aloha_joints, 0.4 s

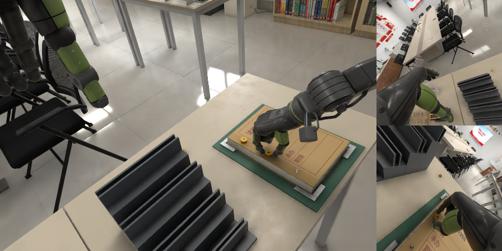R joints 55 83 -68 130 -131 58 -127, 407 -310 49, 0 -1 -100, 100 9 0, 10, tips 16 29 124, 15 63 126, 6 45 70, -10 41 62, -21 40 56. L joints 112 7 -53 69 61 -115 50, 515 30 450, 0 0 -100, -100 0 0, 96, tips 15 12 123, 21 -106 124, 4 -106 125, -13 -107 122, -28 -104 102. Torso joints 336. Camera 270 132 567, 49 -57 -66, -83 -53 -16
[1.957, 0.123, -0.929, 1.196, 1.065, -2.007, 0.874, 1.00, 0.015, 0.012, 0.123, 0.021, -0.106, 0.124, 0.004, -0.106, 0.125, -0.013, -0.107, 0.122, -0.028, -0.104, 0.102, 0.957, 1.446, -1.182, 2.276, -2.279, 1.009, -2.225, 0.10, 0.016, 0.029, 0.124, 0.015, 0.063, 0.126, 0.006, 0.045, 0.070, -0.010, 0.041, 0.062, -0.021, 0.040, 0.056, 0.336]

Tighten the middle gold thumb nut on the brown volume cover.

[1.958, 0.122, -0.929, 1.196, 1.065, -2.007, 0.874, 1.00, 0.015, 0.012, 0.123, 0.021, -0.106, 0.124, 0.004, -0.106, 0.125, -0.013, -0.107, 0.122, -0.028, -0.104, 0.102, 0.957, 1.446, -1.182, 2.275, -2.279, 1.009, -2.225, 0.01, 0.002, 0.036, 0.124, 0.028, 0.056, 0.126, 0.006, 0.045, 0.069, -0.010, 0.041, 0.062, -0.021, 0.040, 0.056, 0.336]
